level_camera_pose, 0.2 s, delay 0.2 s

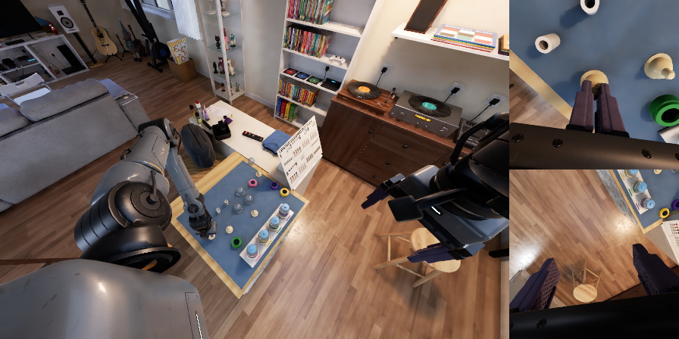R 253 313 97, 0 100 0, -42 0 91, 94. L -229 901 241, 0 100 -1, 100 0 2, 10. Base. Camera 1737, 0 81 58, 100 0 0
R563578274500600500458500591094 L443725310500600499600500502010 B500500500

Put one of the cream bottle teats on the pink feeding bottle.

L455712306500600499600500502006
